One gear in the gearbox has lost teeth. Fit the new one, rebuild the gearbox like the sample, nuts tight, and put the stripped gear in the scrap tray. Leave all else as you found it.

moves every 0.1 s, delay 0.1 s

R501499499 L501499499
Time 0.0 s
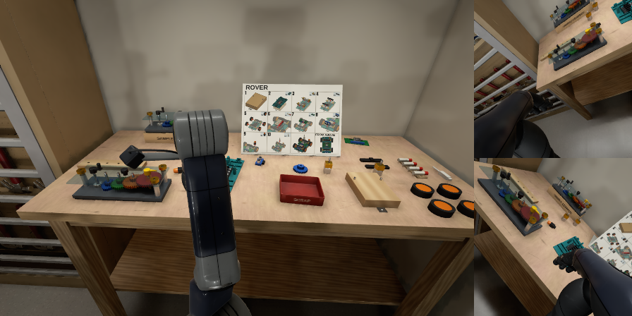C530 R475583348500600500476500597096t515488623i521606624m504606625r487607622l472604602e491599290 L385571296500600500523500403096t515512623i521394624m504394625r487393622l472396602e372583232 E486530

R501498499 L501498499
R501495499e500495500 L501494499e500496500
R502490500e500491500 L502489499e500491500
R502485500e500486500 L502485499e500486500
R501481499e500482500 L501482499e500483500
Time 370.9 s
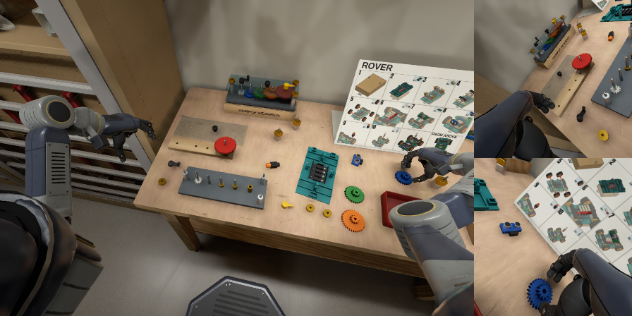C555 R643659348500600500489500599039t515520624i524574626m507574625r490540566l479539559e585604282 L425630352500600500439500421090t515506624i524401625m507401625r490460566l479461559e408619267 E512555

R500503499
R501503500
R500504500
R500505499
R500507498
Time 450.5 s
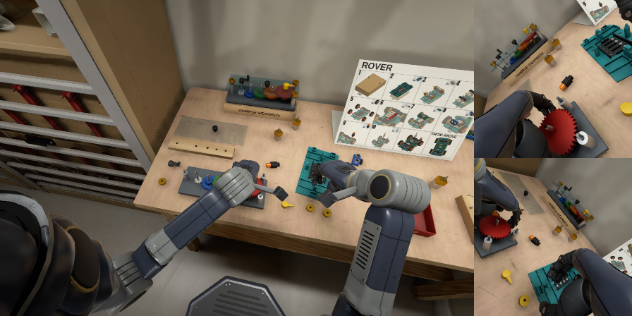C555 R556637320500600500478500598038t515521624i524573625m506574625r490540566l479539559e547632237 L508657334502600503474503404072t515495625i523409626m506408625r489457556l479458551e439631264 E512555

Lt500483499i500508500m500509499
Lt500494500i500503500m500503500
Lt500501500i500499500m500499500
Lt500502500i499498500m500498500
Lt500503500i499497500m500497500
Lt500504500i500496500m500496500
Lt500506500i500495500m500496500r500502504l500500503
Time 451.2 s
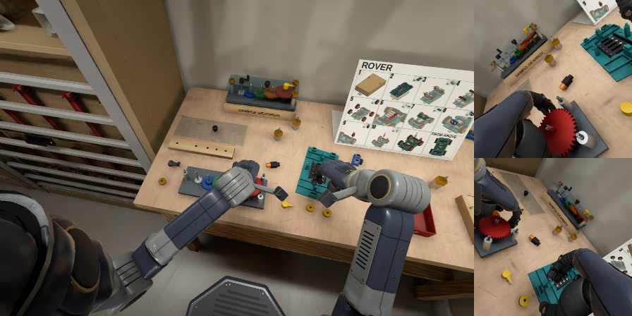C555 R556637320500600500478500598038t515521624i524573625m506574625r490540566l479539559e547632237 L508657334502600502474503404079t515498625i523405625m506405625r489457556l479458551e439631264 E512555

Lt500505500i501498500r500501504l500501503
Lr500502507l501502506
Ll500501503
Lr500501505l500500503
Li500499500r500500502l500500502
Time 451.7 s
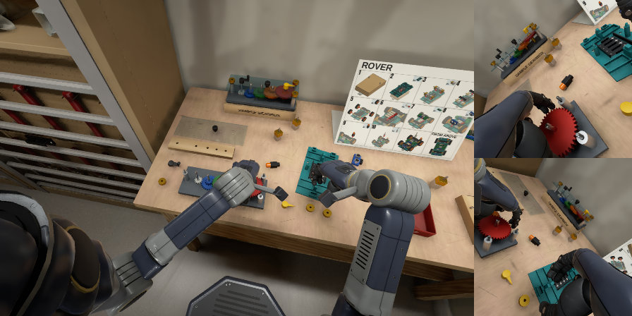C555 R556637320500600500478500598038t515521624i524573625m506574625r490540566l479539559e547632237 L508657334502600502474503404087t515504625i524402626m507402625r490460563l479460556e439631264 E512555

Lr500500502
hold
Ll500501501
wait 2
L500497499l500500501
L500494499
L500490500
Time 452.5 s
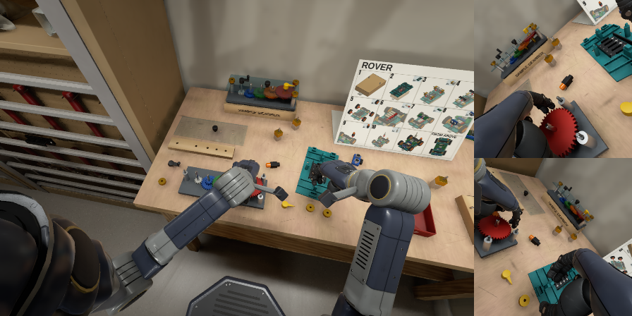C555 R556637320500600500478500598038t515521624i524573625m506574625r490540566l479539559e547632237 L508656334502600503474503404088t515504625i524401625m507402625r490460566l478461559e439631265 E512555

L500488499
L500487499
L500486499
L500486499
L500488499
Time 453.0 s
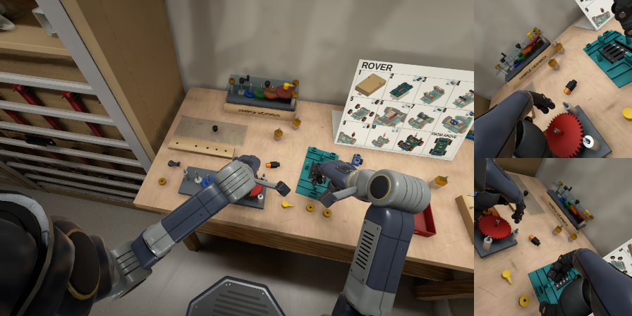C555 R556637320500600500478500598038t515521624i524573625m506574625r490540566l479539559e547632237 L508649334502600503474503404088t515504625i524401625m507402625r490460566l478461560e438630271 E512555

L499490499e497496514
L500492499
hold
hold
hold
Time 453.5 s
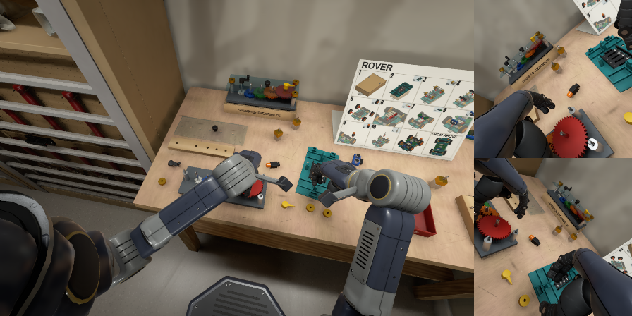C555 R556637320500600500478500598038t515521624i524573625m506574625r490540566l479539559e547632237 L508645334502600503474503404088t515504625i524401625m507402625r490460566l478461560e437628275 E512555

L498497502499499500500t500492500i500508500m500509500
L496494506499499501500t500489500i500512500m500513500
L495491510499500501500t500489500i500511500m500512500
L494489514498500501500t500490500i500511500m500512501
L489494523t500490500i500511500m500512500
